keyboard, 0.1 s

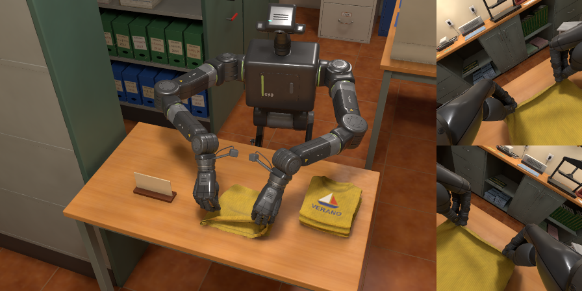R -62 1179 1098, 23 97 -2, -28 5 -96, 0, tips 13 49 123, 21 47 125, 4 48 125, -12 47 121, -28 49 109. L 71 1177 1043, -18 97 15, 45 -5 89, 0, tips 15 -45 125, 25 -50 126, 5 -51 125, -12 -47 121, -28 -49 110. Base. Camera 1260, -3 64 77, 100 5 0

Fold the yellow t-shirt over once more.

R> r2 w1 L> d1 r2 w1
